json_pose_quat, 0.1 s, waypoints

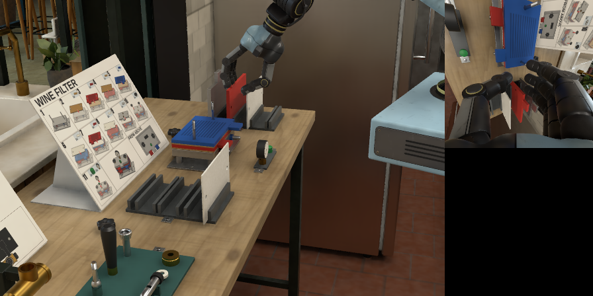R 698 -123 195, 50 16 -85, 81 27 52, 23, tips 0 -25 176, 30 23 178, 0 22 178, -30 23 178. Camera -209 1205 684, 54 -74 -39, -81 -58 -2
{"arm": {"position": [0.698, -0.123, 0.195], "rotation": [0.159, 0.564, 0.780, 0.219], "gripper": 0.023, "thumb": [0.000, -0.025, 0.176], "index": [0.030, 0.023, 0.178], "middle": [0.000, 0.022, 0.178], "ring": [-0.030, 0.023, 0.178]}}

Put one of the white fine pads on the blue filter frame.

{"arm": {"position": [0.719, -0.171, 0.211], "rotation": [0.120, 0.578, 0.791, 0.163], "ring": [-0.030, 0.022, 0.178]}}
